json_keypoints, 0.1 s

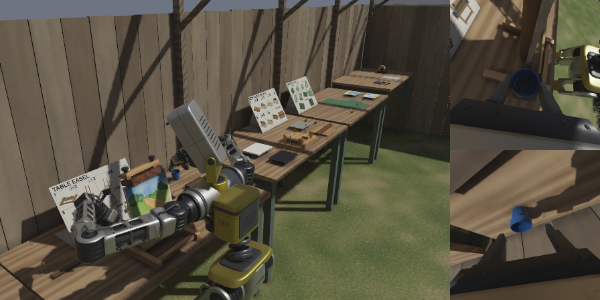R 674 -441 93, 58 -17 -80, 28 96 1, 82. L 347 226 176, -14 -64 -75, -98 0 18, 55. Base. Camera -760 1025 1036, 55 -75 -38, -81 -59 0
{"right": {"points": [604.6, -421.5, 189.2, 659.4, -490.4, 93.1, 688.5, -392.4, 93.7]}, "left": {"points": [363.5, 302.8, 266.4, 310.2, 225.5, 182.7, 384.0, 225.5, 169.3]}, "base": [0.0, 0.0, 0.000]}

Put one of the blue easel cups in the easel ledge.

{"right": {"points": [604.6, -421.5, 189.2, 659.4, -490.4, 93.0, 688.5, -392.4, 93.6]}, "left": {"points": [362.6, 303.0, 260.3, 314.1, 225.7, 175.9, 378.1, 225.7, 164.2]}}
